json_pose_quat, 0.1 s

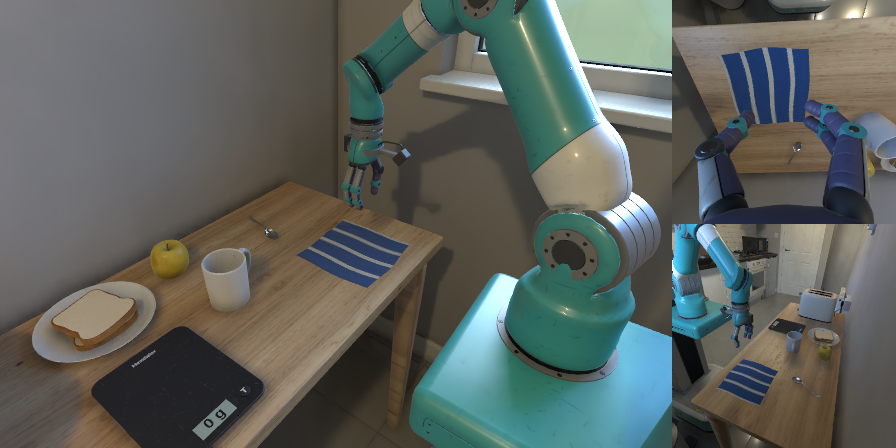R 446 -115 173, -1 0 -100, -1 100 0, 51, tips 0 -38 122, 10 28 123, -10 28 123. Camera 58 492 564, 51 -67 -54, -80 -60 0
{"arm": {"position": [0.446, -0.115, 0.173], "rotation": [0.003, 0.004, -1.000, -0.001], "gripper": 0.051, "thumb": [0.000, -0.038, 0.122], "index": [0.010, 0.028, 0.123], "middle": [-0.010, 0.028, 0.123]}}

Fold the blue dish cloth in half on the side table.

{"arm": {"position": [0.476, -0.087, 0.126], "rotation": [-0.001, 0.004, -1.000, -0.002], "gripper": 0.034, "thumb": [0.000, -0.029, 0.122], "index": [0.010, 0.018, 0.123], "middle": [-0.010, 0.018, 0.123]}}
